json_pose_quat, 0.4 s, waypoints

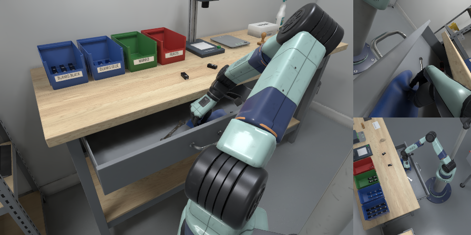R 126 -476 17, 13 -13 -98, 70 71 0, 0, tips 15 36 123, 17 56 123, 7 45 63, -10 42 56, -22 42 51. Camera 52 280 596, 18 -80 -58, -97 -22 0
{"arm": {"position": [0.126, -0.476, 0.017], "rotation": [0.083, 0.376, 0.922, -0.036], "gripper": 0.000, "thumb": [0.015, 0.036, 0.123], "index": [0.017, 0.056, 0.123], "middle": [0.007, 0.045, 0.063], "ring": [-0.010, 0.042, 0.056], "little": [-0.022, 0.042, 0.051]}}

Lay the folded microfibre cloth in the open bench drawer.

{"arm": {"position": [0.128, -0.468, 0.040], "rotation": [0.089, 0.374, 0.923, -0.009], "thumb": [0.017, 0.048, 0.119], "index": [0.019, 0.044, 0.119], "middle": [0.006, 0.045, 0.064], "ring": [-0.010, 0.043, 0.056], "little": [-0.021, 0.042, 0.051]}}
